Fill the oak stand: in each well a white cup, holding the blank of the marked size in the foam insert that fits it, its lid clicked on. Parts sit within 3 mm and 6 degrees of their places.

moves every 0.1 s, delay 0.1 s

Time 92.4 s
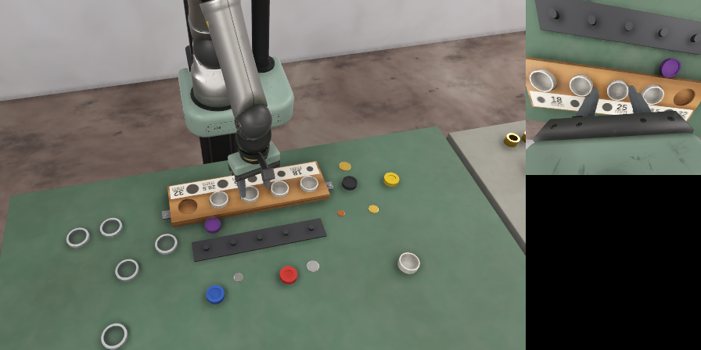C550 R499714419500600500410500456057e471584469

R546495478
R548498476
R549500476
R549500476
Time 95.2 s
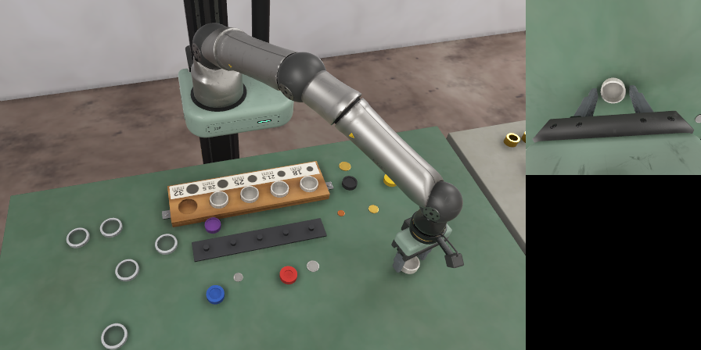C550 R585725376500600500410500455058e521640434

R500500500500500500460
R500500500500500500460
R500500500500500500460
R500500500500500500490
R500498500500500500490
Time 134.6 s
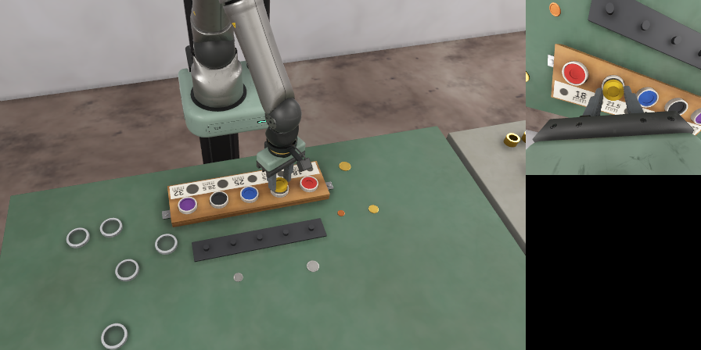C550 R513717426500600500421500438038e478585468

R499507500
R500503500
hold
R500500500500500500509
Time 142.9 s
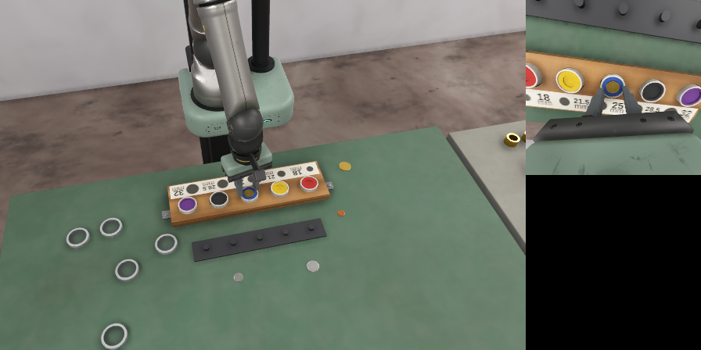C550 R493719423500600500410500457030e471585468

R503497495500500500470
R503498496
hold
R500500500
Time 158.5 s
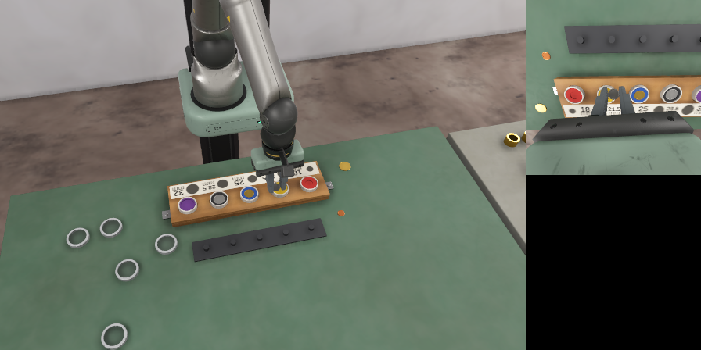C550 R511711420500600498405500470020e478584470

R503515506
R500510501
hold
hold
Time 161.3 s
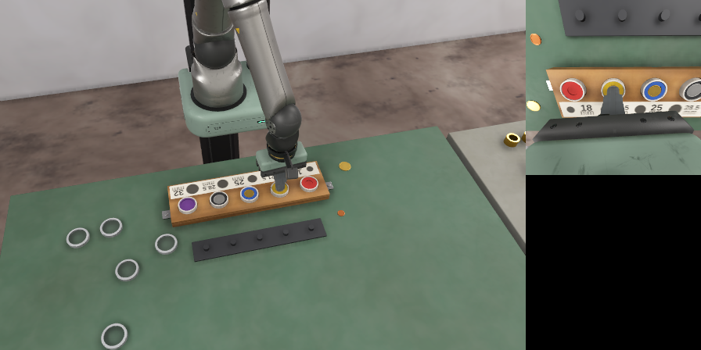C550 R513719425500600500405500470000e481586466

R500503501
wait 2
R500501500
hold
R500500500
R501492500
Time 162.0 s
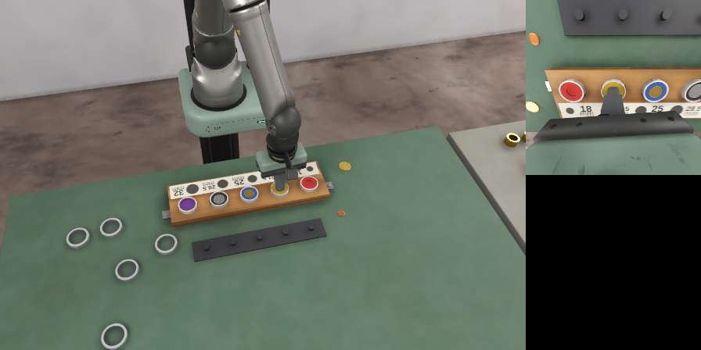C550 R513720425500600500405500470000e481587466

R504482499500499500500
R516480495504498502500
R530485490508497503534
R542492486511496504500
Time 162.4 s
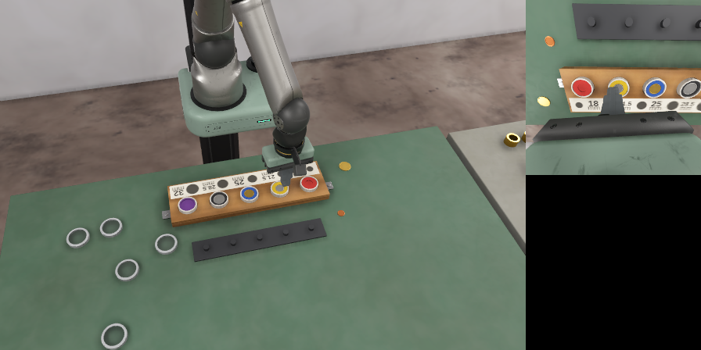C550 R518713424498600504405500468000e481585468

R547497486512495505500
R549502485513495505500
R548506485512495505500
R541512487511496504500
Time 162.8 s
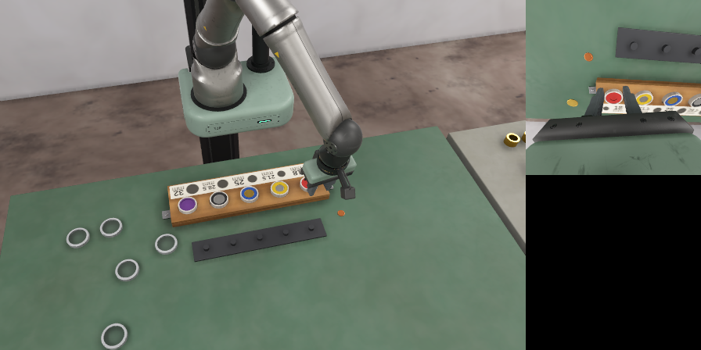C550 R538712417490597522408499461034e491596454

R531517491509497503500
R518519494505498502500
R507517498
R502510500
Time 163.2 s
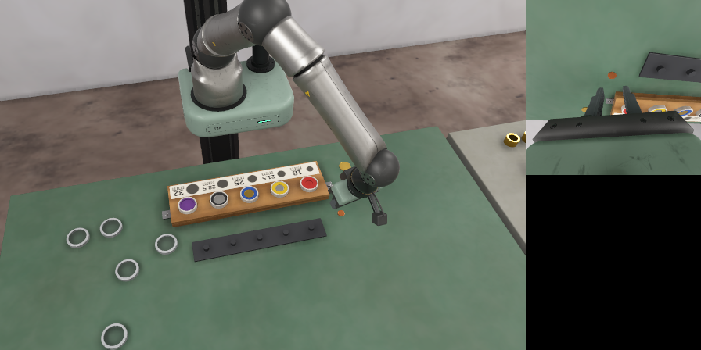C550 R550720414484593533410500457034e502611442

hold
R500500499
hold
R500501499
R500508499
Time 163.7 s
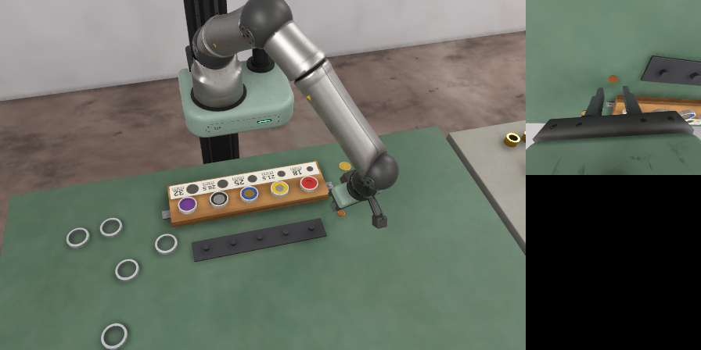C550 R550721414484593532410500457034e503613441

R499514499500500500497
R499512499
R500507500
R500504500
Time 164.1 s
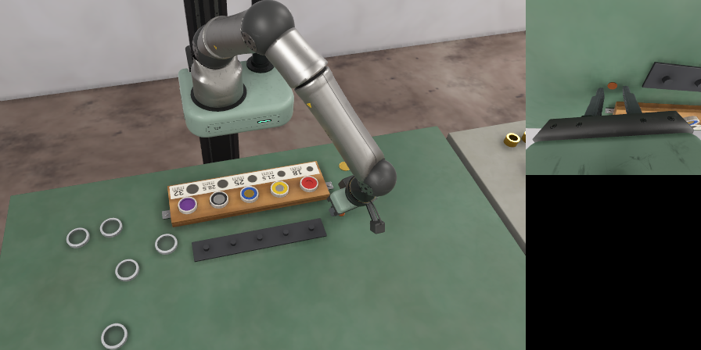C550 R550726413484593532410500457032e504615439

R500503500500500500497
hold
hold
R500500500500500500497
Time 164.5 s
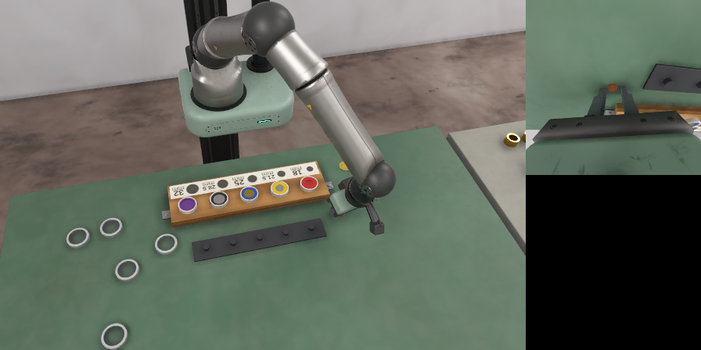C550 R550727413484593532410500457028e504616439

hold
R500500500500500500497
hold
R500500500500500500497
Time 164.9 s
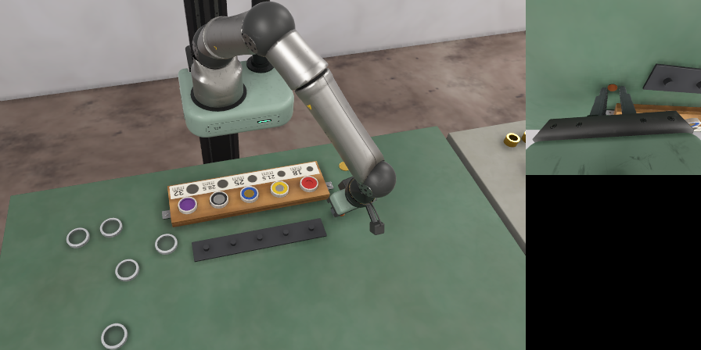C550 R550727413484593532410500457022e504616439

hold
R500500500500500500497
hold
R500500500500500500497
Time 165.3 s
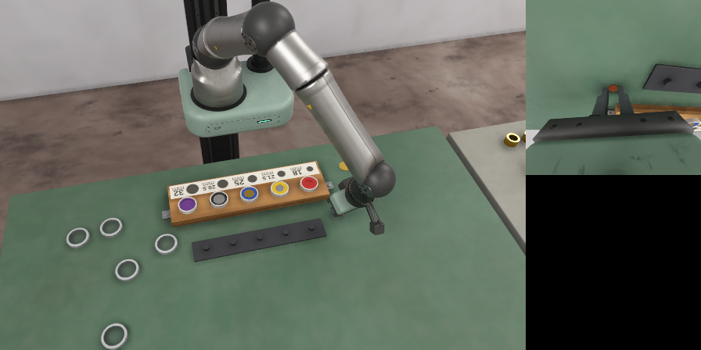C550 R550727413484593532410500457017e504616439

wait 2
R500492500500500500492
R500482500499500499492
R498473502496500498492
R493469506493500497500
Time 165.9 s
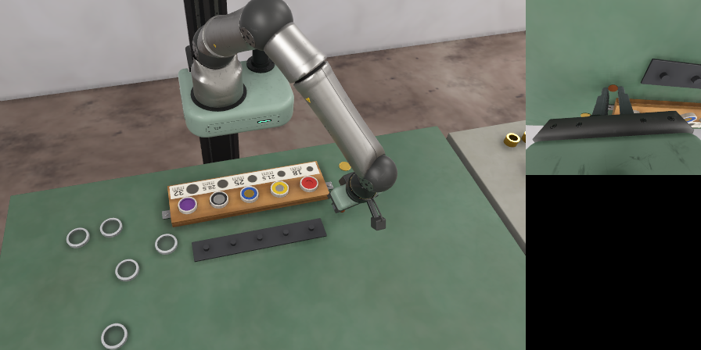C550 R550721413485594531410500457016e503613440

R485471515490500495500e476461531
R476477523488500494500e472458538
R471487528488500494500
R470497530488500495500
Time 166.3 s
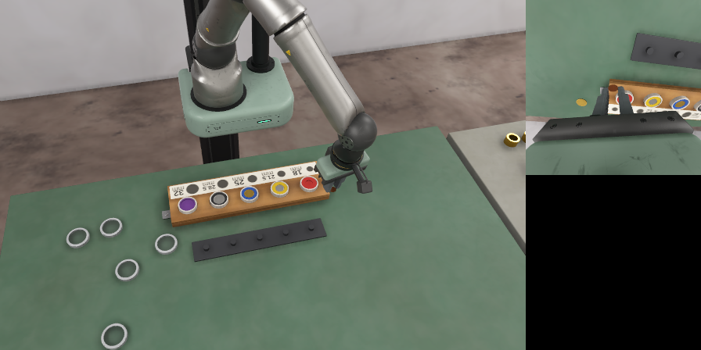C550 R542710421493599515410500457016e494597454

R473506526490500495500
R478510521492500496500
R488513511495500498500
R497514504
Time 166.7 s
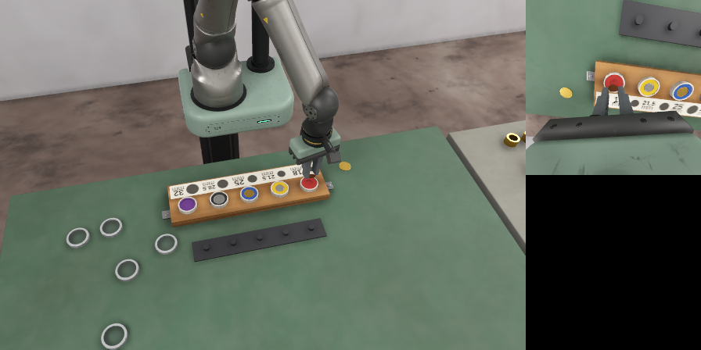C550 R531713431500600500410500457016e486586469

R500510500
hold
hold
hold
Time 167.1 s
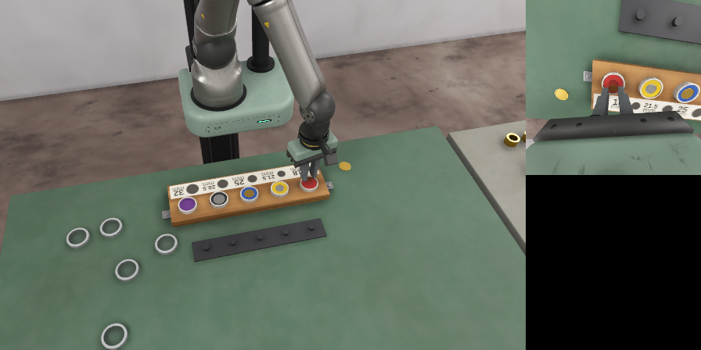C550 R531716432500600500410500457016e488587468

R500504498
R501508498
R501508498
R500505500
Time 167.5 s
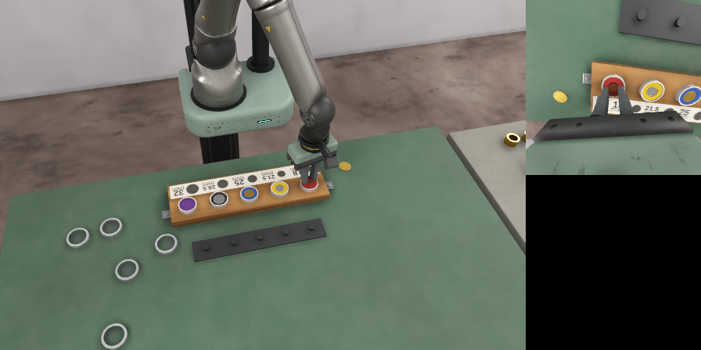C550 R531719431500600500410500457016e488588466

R499503502
R499501502
hold
R500500501500500500510
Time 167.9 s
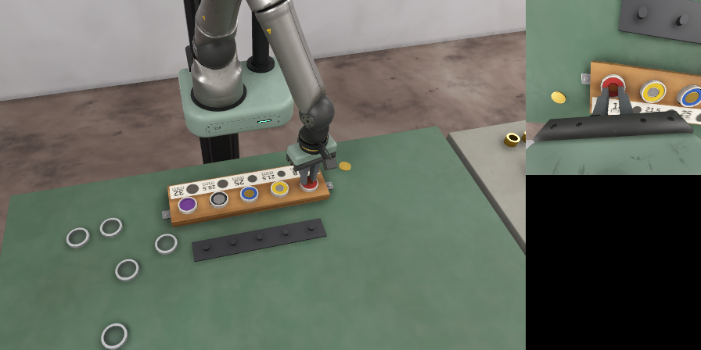C550 R531719431500600500410500457016e489588466

R500500500500500500507
hold
R501498497
R503497495500500500477
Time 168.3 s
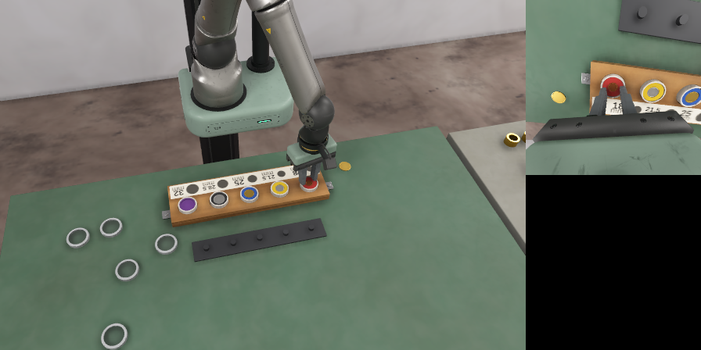C550 R531719431500600500410500457023e489588466

R502498496
hold
hold
R500501500
R500503500
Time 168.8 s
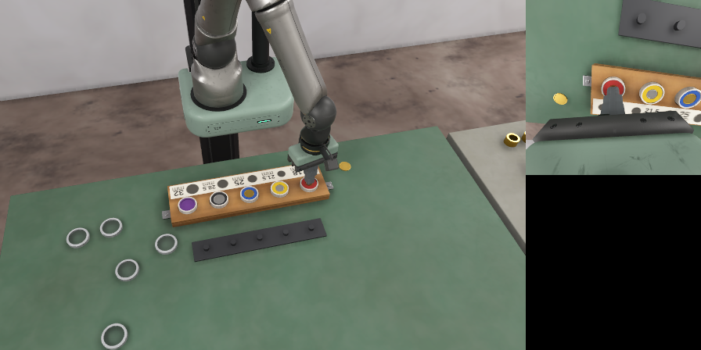C550 R531719430500600500410500457000e489588465

R500504500
R500504500
R500503500
hold
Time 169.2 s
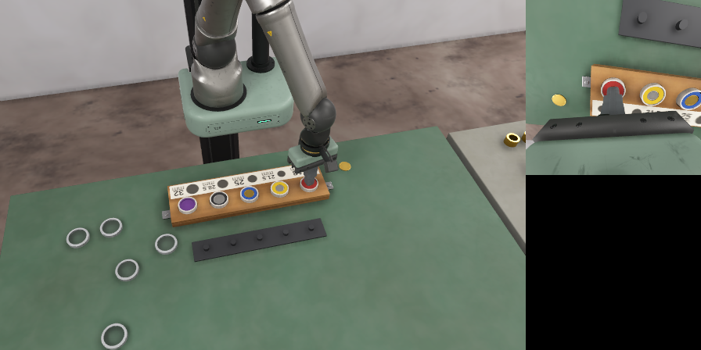C550 R531720430500600500410500457000e490589464

hold
R500493500
R502484501
R511481509502497501500
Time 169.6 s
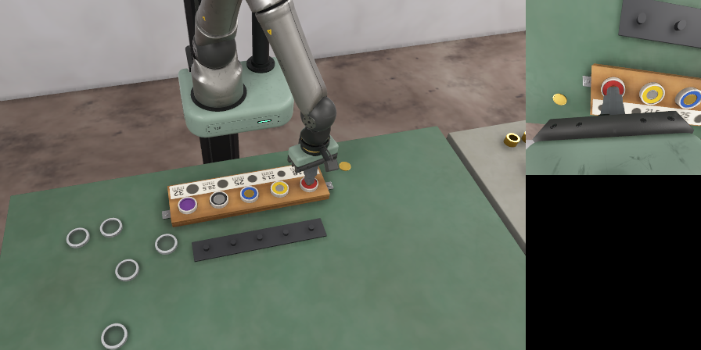C550 R532718430500600500410500457000e489588465

R520484517504493503540
R528490523506491504540
R533495528507490505532
R535501529507489505500
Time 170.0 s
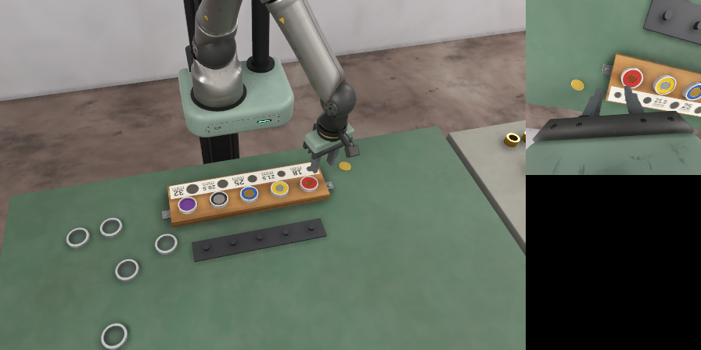C550 R541712438495600506415499448048e491587468

R534506528507489504500
R528512523506490503500
R520517517505492503500
R512518511503496502500
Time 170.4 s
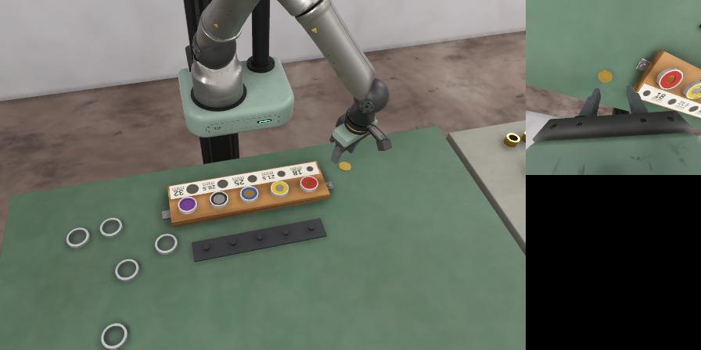C550 R555716449487598514424500435048e501593464

R505516504
R501509501
R500503500
hold
